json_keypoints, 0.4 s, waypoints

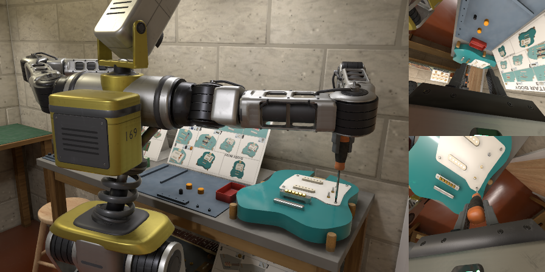R 333 -517 221, -1 0 -100, 54 -84 0, 29. L 359 59 264, 0 -71 -70, 100 0 0, 46. Base. Camera -687 -487 503, 90 34 -26, 36 -93 1
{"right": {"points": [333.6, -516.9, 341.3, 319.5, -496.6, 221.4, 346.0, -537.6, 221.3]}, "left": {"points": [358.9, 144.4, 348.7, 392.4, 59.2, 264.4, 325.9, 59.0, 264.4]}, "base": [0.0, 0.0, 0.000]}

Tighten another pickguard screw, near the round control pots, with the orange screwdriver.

{"right": {"points": [331.6, -519.2, 340.3, 334.5, -509.6, 220.3, 328.9, -528.9, 220.3]}, "left": {"points": [359.0, 144.4, 348.9, 392.5, 59.1, 264.6, 326.1, 58.9, 264.6]}}
